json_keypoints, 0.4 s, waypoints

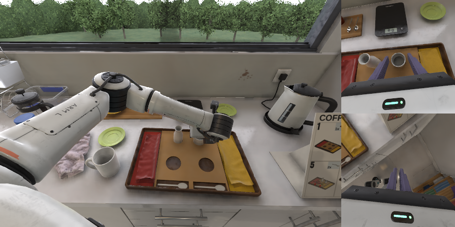R 326 -302 148, 14 -5 -99, -31 -95 0, 10. L 586 98 60, 55 26 -79, 43 -90 0, 68. Base. Head 26 39. Camera 147 37 526, 70 34 -63, 44 -90 0
{"right": {"points": [308.8, -296.5, 267.1, 330.3, -287.8, 148.4, 321.1, -316.3, 148.4]}, "left": {"points": [519.7, 66.9, 155.6, 604.8, 58.6, 60.5, 566.6, 138.1, 60.4]}, "base": [0.0, 0.0, 0.000], "head": [0.451, 0.680]}

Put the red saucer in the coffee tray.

{"right": {"points": [308.7, -296.5, 267.1, 330.2, -287.8, 148.4, 321.0, -316.4, 148.4]}, "left": {"points": [515.5, 71.6, 212.9, 602.3, 60.3, 117.8, 560.1, 146.7, 117.6]}}
